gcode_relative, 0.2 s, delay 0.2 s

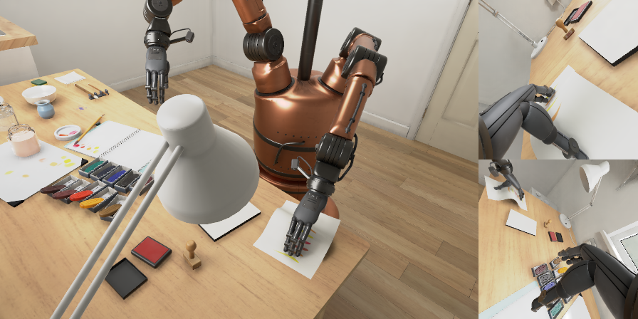R 377 -471 228, 0 0 -100, 100 0 0, 81, tips 13 -10 103, 18 89 104, 3 90 105, -11 90 102. L 672 -121 3, 3 -2 -100, -83 55 -3, 81, tips 12 26 94, 17 -99 100, 4 -102 99, -11 -96 99. Camera 1192 -293 594, -81 3 -58, 2 100 3

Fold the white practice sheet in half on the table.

T2 G91 G1 X-0.1 Y0.3 Z1.8
T2 M100 (thumb) 0.0 -5.3 3.1
T2 M100 (index) 0.0 1.4 -0.1
T2 M100 (middle) 0.1 0.4 0.5
T2 M100 (ring) 0.0 2.4 0.6
